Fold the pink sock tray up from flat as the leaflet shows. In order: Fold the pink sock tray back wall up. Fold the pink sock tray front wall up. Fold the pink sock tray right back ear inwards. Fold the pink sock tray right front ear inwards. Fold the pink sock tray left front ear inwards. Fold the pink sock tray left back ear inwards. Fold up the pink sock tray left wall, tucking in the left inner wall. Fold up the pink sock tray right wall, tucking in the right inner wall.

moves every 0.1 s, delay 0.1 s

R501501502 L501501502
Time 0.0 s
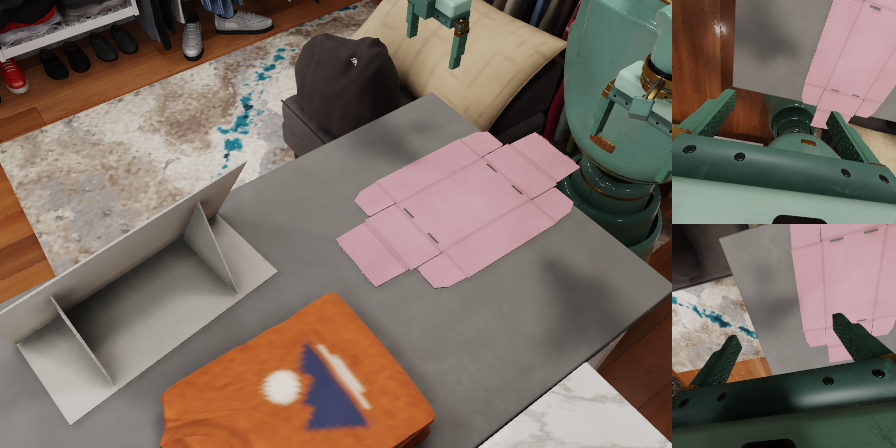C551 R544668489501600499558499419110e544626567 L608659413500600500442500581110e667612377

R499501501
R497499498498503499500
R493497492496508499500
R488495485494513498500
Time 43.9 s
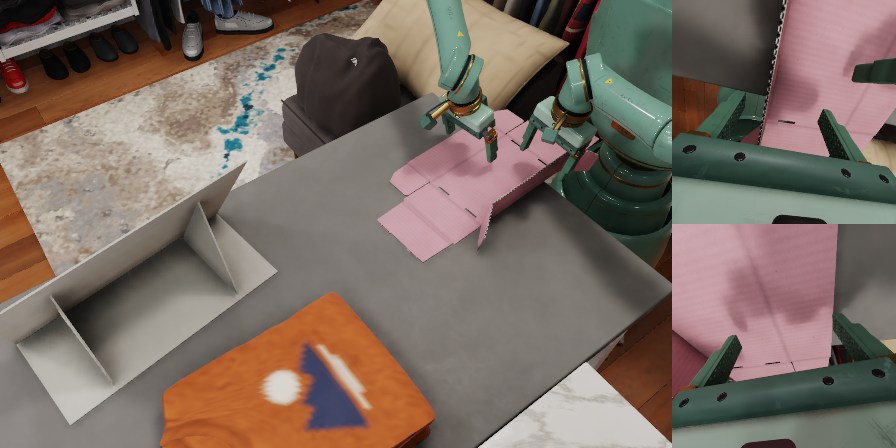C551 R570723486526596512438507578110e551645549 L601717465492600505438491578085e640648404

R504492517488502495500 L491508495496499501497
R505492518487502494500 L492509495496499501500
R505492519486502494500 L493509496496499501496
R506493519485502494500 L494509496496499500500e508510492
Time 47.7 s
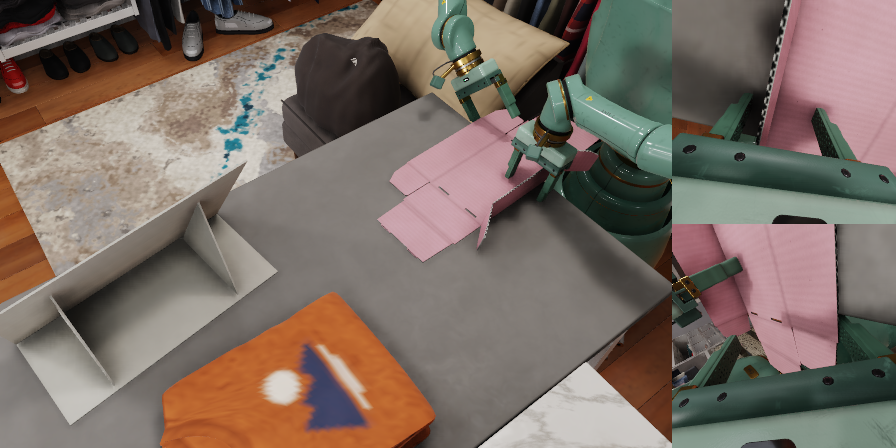C551 R587722501547565441460576551110e569656601 L594728459487599492436498576072e638655408

R499493502500500500491
R498493501
R499492501500500500490
R499491501
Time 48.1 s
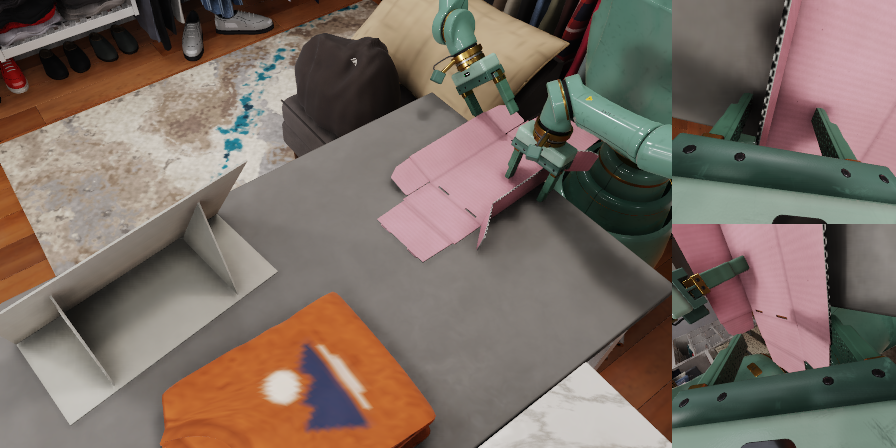C551 R586719502547566441460575552086e570655603 L594728459487599492436498577072e638654408

R500492500500500500490
R500492499
R500493499
hold
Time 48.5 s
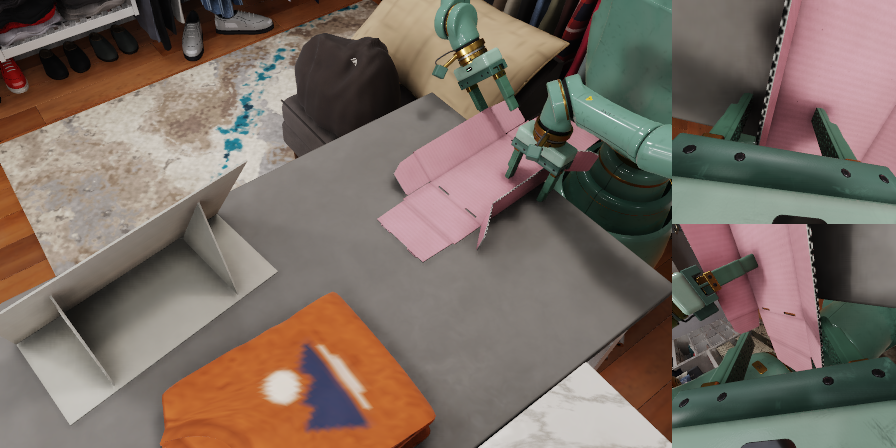C551 R587715501547566441460575552077e570654603 L594728459487599492436498576072e638654408

hold
hold
R493500500497500498497
R487498496496500497500
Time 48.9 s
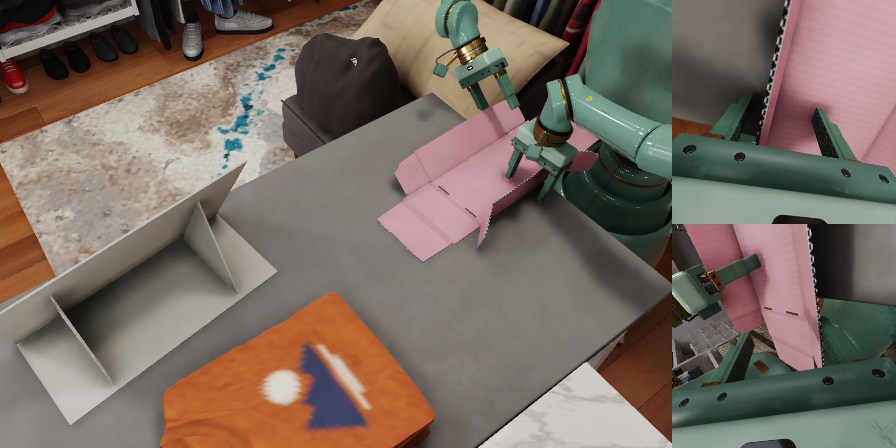C551 R587715500547565440460576551076e570654603 L594728459487599492436498576072e638654408

R482498489e482503476
R479500482
R475501478501499501500
R472502477501500502500
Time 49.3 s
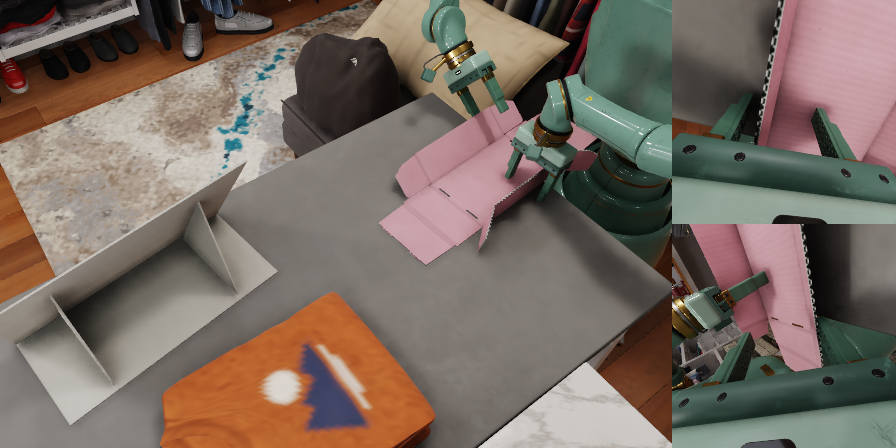C551 R581714496548563439462578550075e567654600 L594728459487599492435498576072e637655407

R468501476501500502500
R467500475501500502500
R467500474502500502500
R469501475503501503500
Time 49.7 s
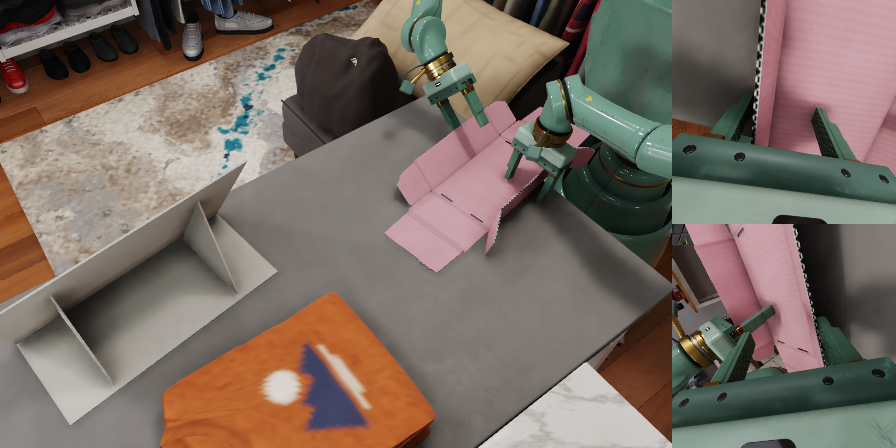C551 R567714485548566441459575552074e560656588 L594728458487599491435498576072e637654407

R472500476504501505500e483493455
R475499476506500507500
R482499479508500508500
R489500483511500509497
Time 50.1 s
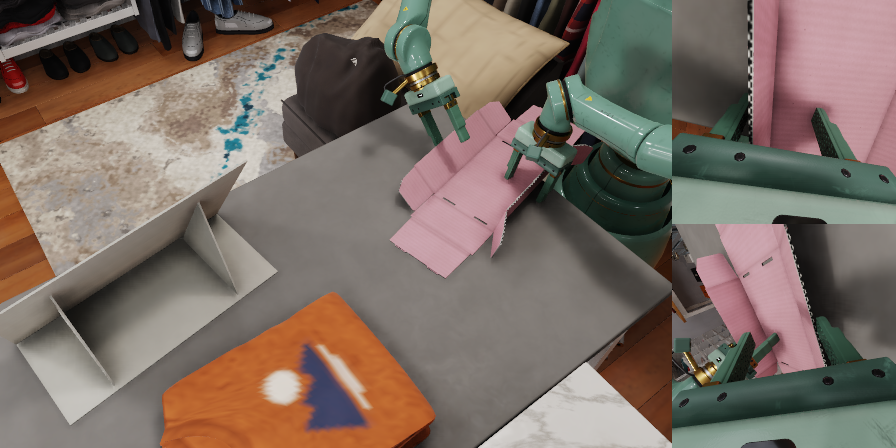C551 R556714475543573447455568557075e555654575 L593728458487599491435498576072e637654407

R496499487513500511507
R502498490514500512505
R505499492514500512500
R506501492514500512505
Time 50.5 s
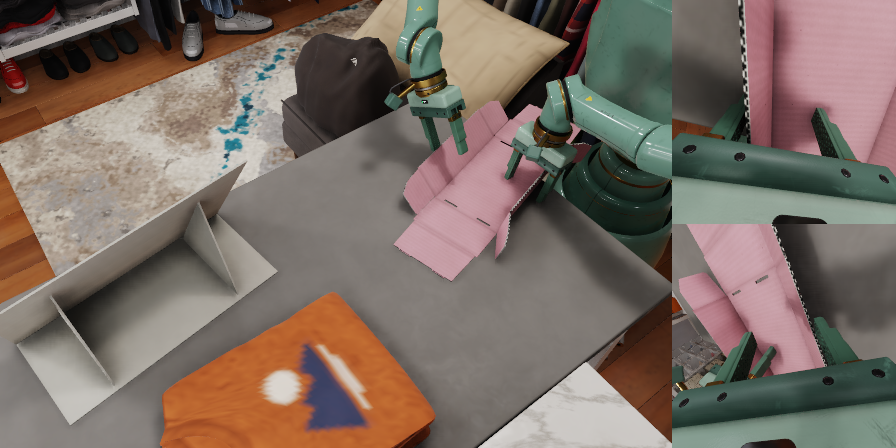C551 R555713469531587462446549568069e552647564 L593728458487599491435498576072e637654407

R506503492515500512500
R507504492515500512505
R508505492513500512500
R509505493511500510505
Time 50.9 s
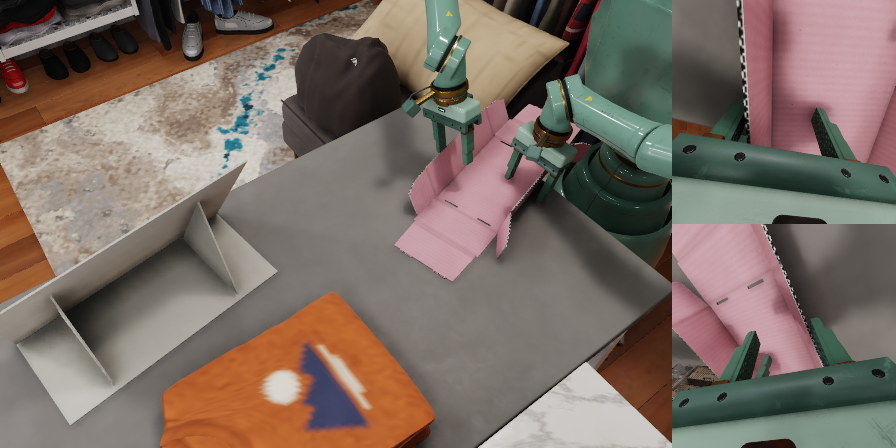C551 R557713466515597482440524576062e552638550 L594728458487599491435498576071e637654408

R509504493508500507500
R508505493506500504506
R507506493503500502500
R507507494502500502506
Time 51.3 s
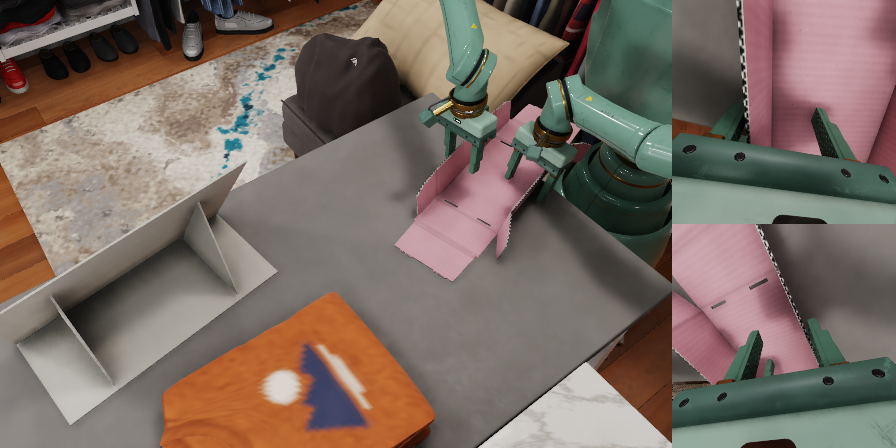C551 R560714462506600492438510578055e554633538 L594728458487599491435498576072e637654408

R506508495
R506509495500500500506
R506510496
R505510497499500499507
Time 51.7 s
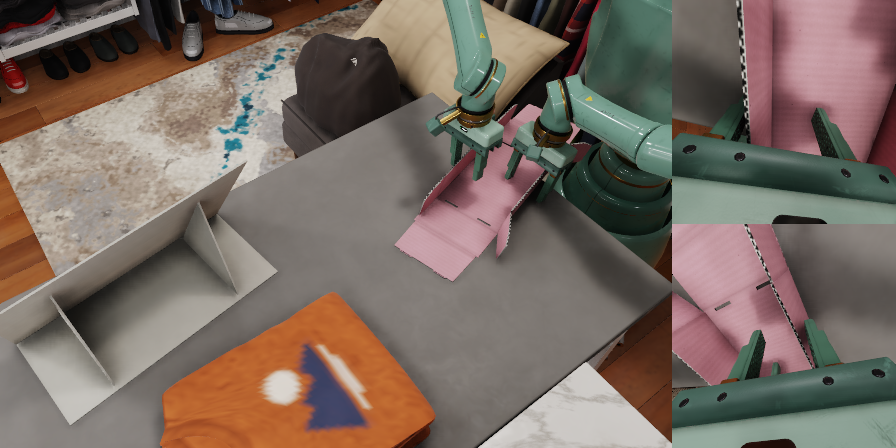C551 R563716459504600495438507578048e555634533 L594728458487599491435498576071e637654408

R504510497
R503509498
R503508499
R502508500
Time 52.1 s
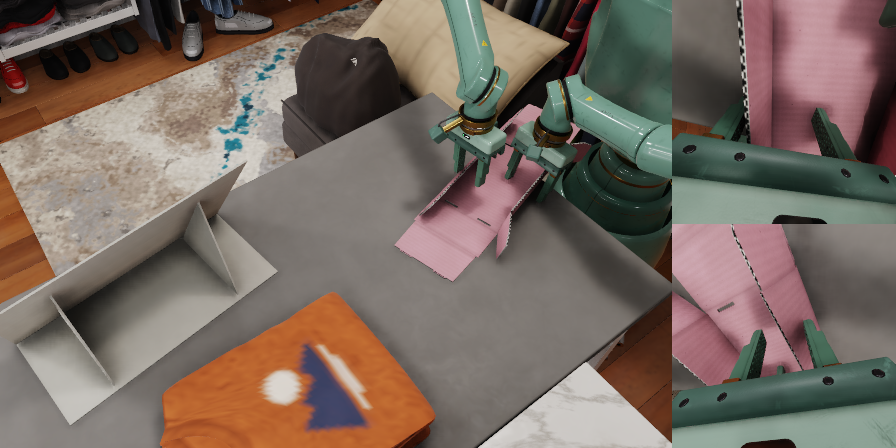C551 R564718457505600494438507578046e555636531 L594728458487599491435498576072e637654408

hold
hold
hold
R502504502500498500500
R503506501500496500500
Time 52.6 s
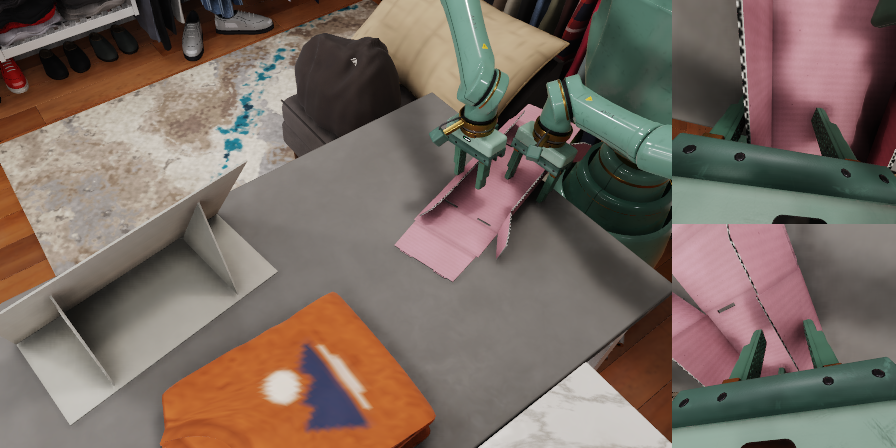C551 R564720457505600494438507578046e555636530 L594728458487599491435498576072e637654408

R503507501500494500500
R503507502499494499500
R503507503499494499500
R503506503500494499515
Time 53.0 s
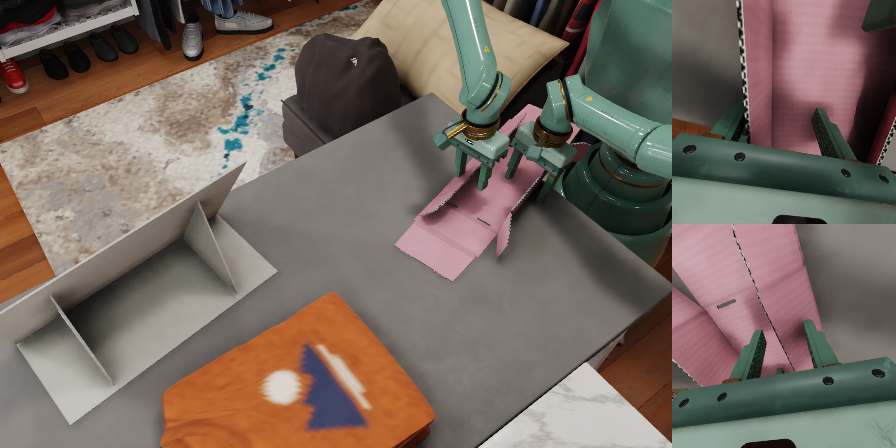C551 R565720456504600495433507574046e556637529 L594728458487599491435498576072e637654408

R503506503500494500500
R502506503500494500486
R503505503499494499500
R503505503499494499500
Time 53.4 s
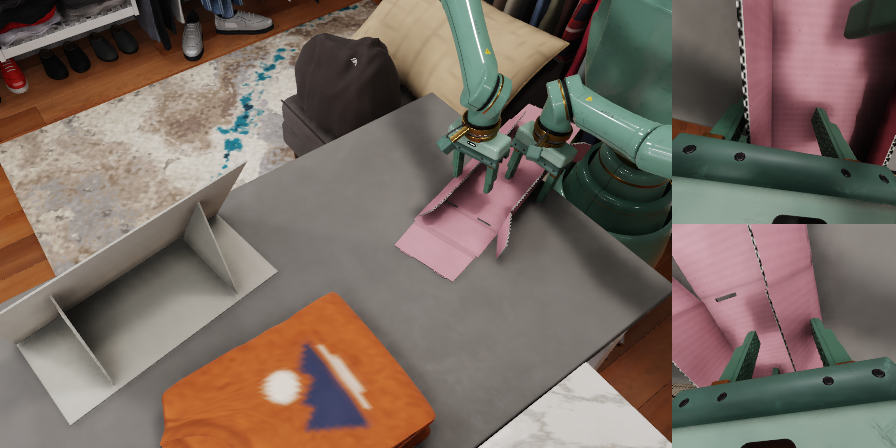C551 R566722457505600495426507567060e556637529 L594728459487599491435498576072e637654408

hold
hold
hold
hold
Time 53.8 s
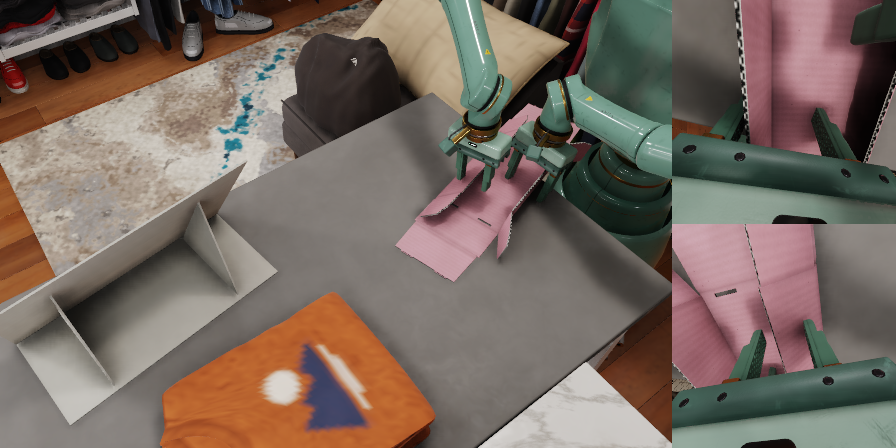C551 R567722457505600495423507563046e556638529 L594728459487599491435498576072e637654408

hold
R502505502
R502506501
R503507501
hold
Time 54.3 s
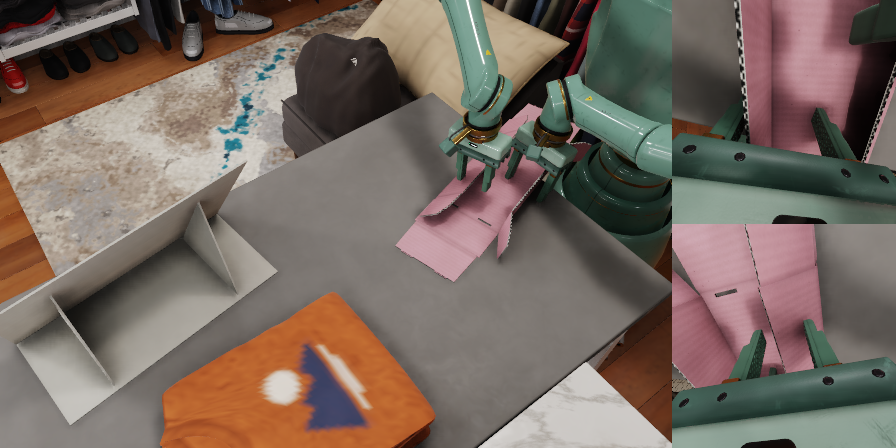C551 R567722457505600495423507563046e556638529 L594728459487599491435498576072e637654408

R502507502
R502507502
hold
hold
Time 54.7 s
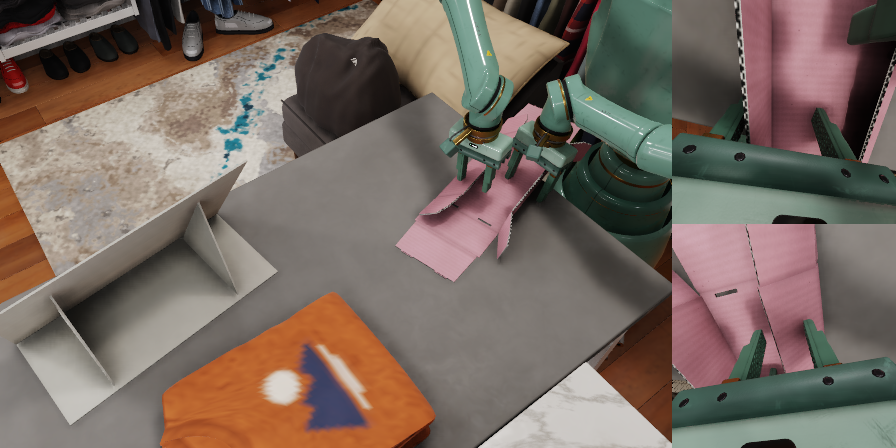C551 R567722456505600495423507563046e556638528 L594728459487599491435498576072e637654408

hold
hold
hold
hold
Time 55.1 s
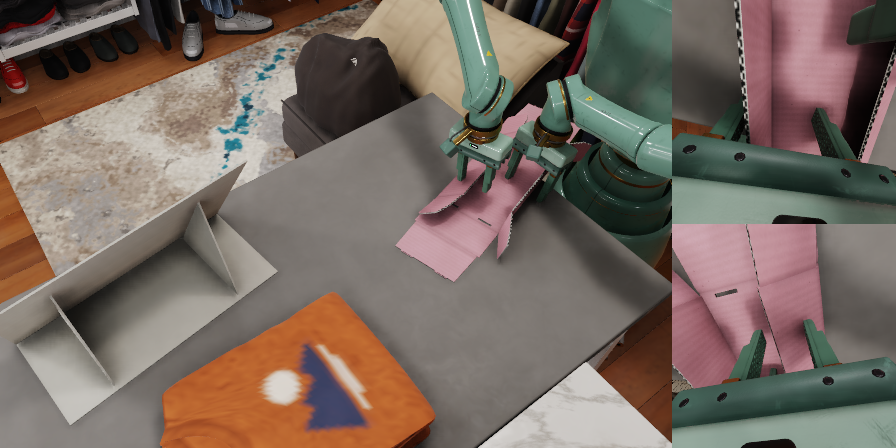C551 R567723456505600495423507563046e556638528 L594728459487599491435498576072e637654408

hold
hold
hold
hold
hold
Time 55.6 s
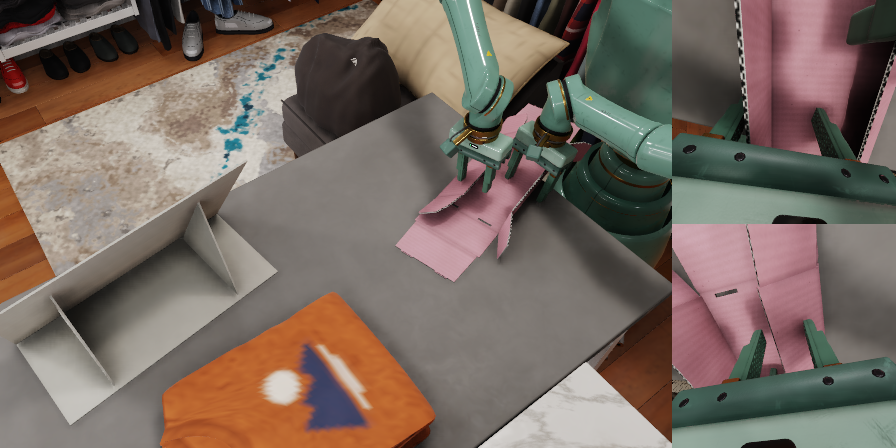C551 R567723456505600495423507563046e556638528 L594728459487599491435498576072e637654408

hold
hold
hold
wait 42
R500502503
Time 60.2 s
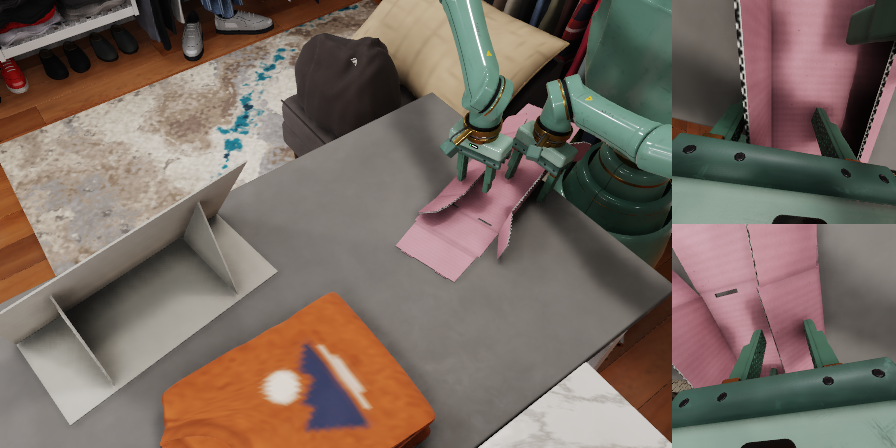C551 R567723456505600495423507563046e556638528 L594728459487599491435498576072e637654408

R499498505500500499505
R497494506
R495492507
R492492509
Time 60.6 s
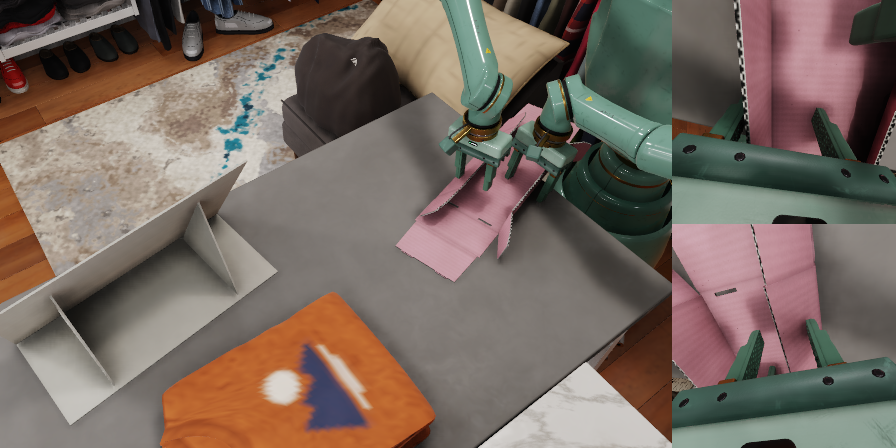C551 R566721457505600496423507563052e556637529 L594728459487599492435498576072e637654407

R490494510500500499506
R489495511
R488497512500500500506
R489501512
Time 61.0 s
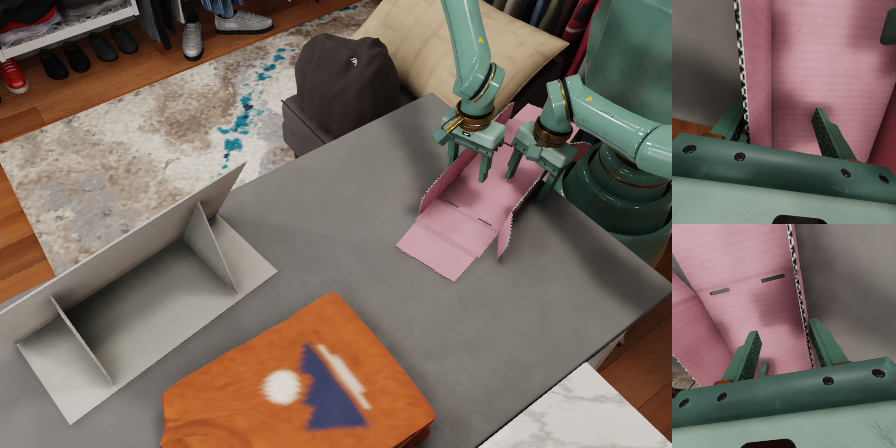C551 R563718460506600495423508563058e555635533 L594728459487599492435498576072e637654408

R489505511500500500504
R490506509
R491504508
hold
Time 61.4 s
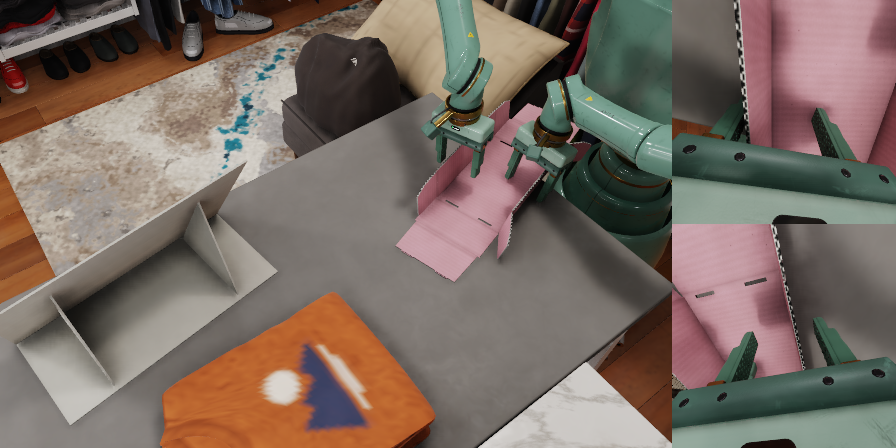C551 R559718464506600495422508563068e554635537 L594728459487599492435498576072e637654408

hold
R500502502
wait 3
R500501502
hold
hold
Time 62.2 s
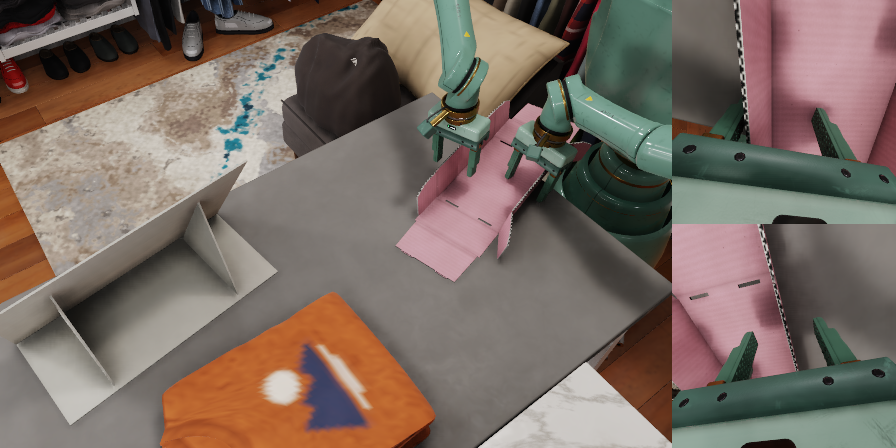C551 R557718465506600495422507563068e554636538 L594728459487599492435498576072e637654408

R500501502 L502499503
L503489504
L503478505
L503471505
L502469504
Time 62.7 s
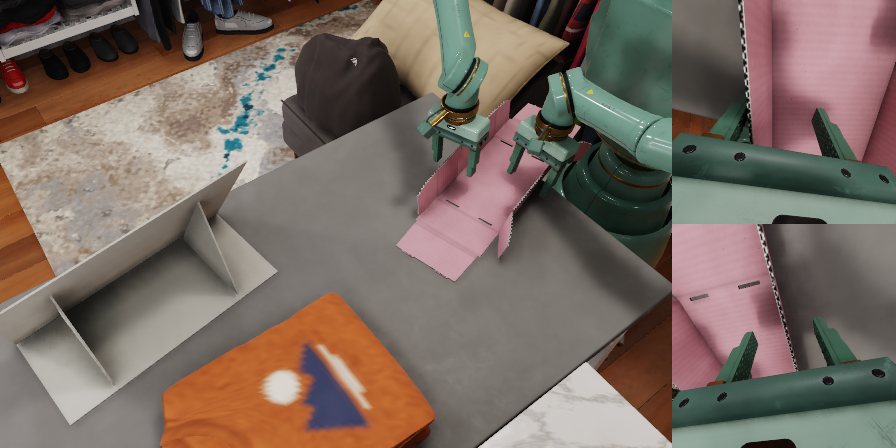C551 R557718465506600495422508563068e554635538 L594725459488599491435499576072e637650408

R501501503500500500503 L500470503
R505501507499500501500e503496489 L500475503
R510501513498500503494 L502481503500500499490
R513502519497500504500 L507487502502501500500
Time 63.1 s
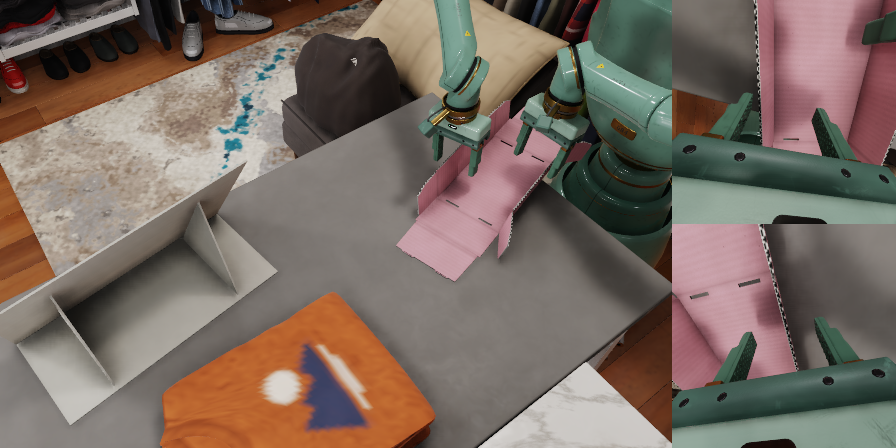C551 R558718465506600495422507563071e554635539 L595711460488599491436500576072e637641408

R515503523496501505492 L511492500504502500478
R517504525496501506500 L517494499506502500500
R518505526496500506496 L520493499507503500481
R517507526496500506500 L524493498508503500500
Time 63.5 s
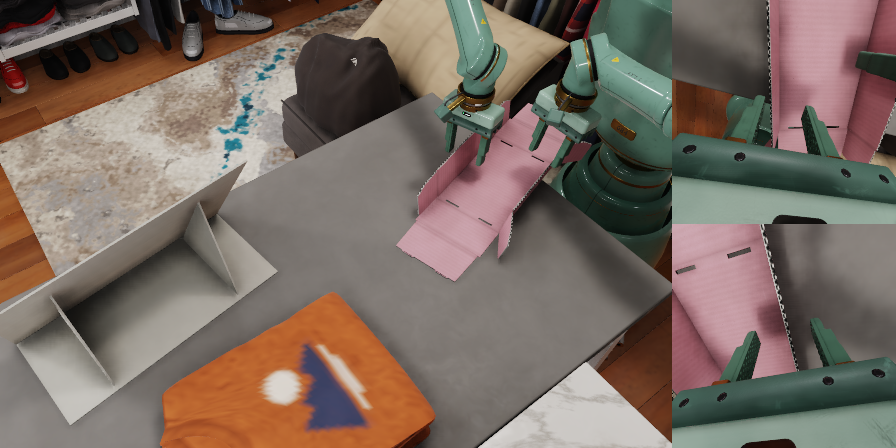C551 R564719472499600490422506563061e553632547 L599707460488599495437497578046e640638404

R515509524495500507497 L525494497508503500484
R513509521495500507500 L524497497508504500500
R512510519496500506500 L523499498508503500490
R510510516496500506500 L520500499507503500500
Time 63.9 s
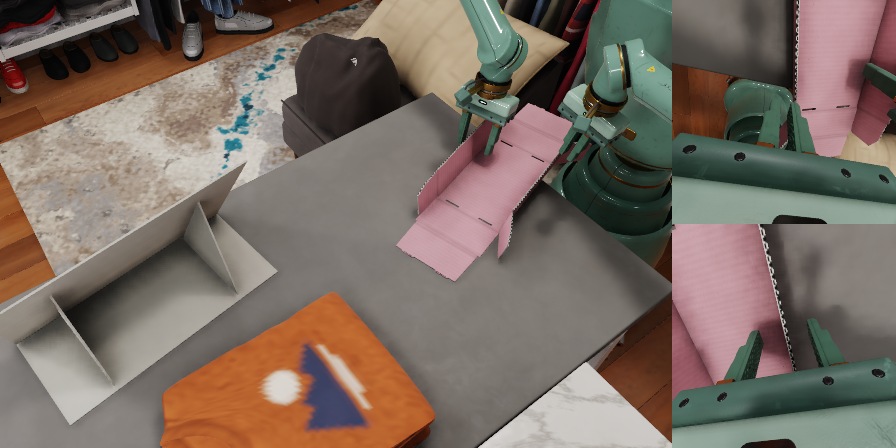C551 R571722482488598483422502563054e553632554 L610704458488599508441486580011e650640394

R508510513496500505496 L516501500505502500500
R506509510497500504500 L509501501503501500500
R505507507498500503500
R503504504499500502500
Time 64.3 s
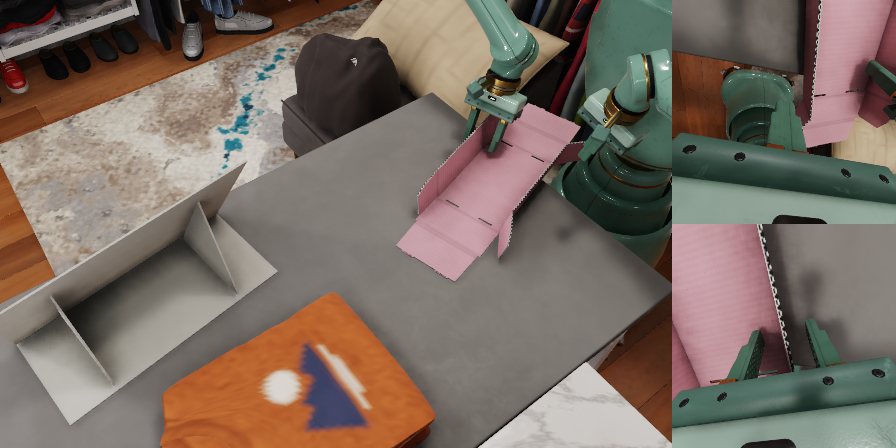C551 R575725487482596478422500563050e552635556 L616703457487598516444479580000e658643388

hold
hold
R499502502500500500460
R499502502500500500460
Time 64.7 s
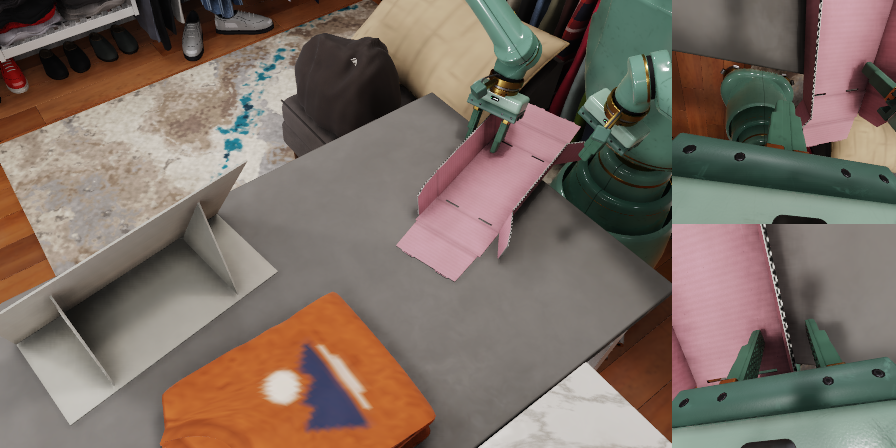C551 R576726488480595477422499563050e552636556 L616704457487598517444479580000e658643388

R500501502500500500460e501495482
R500501502500500500483 Le516509491
hold
hold
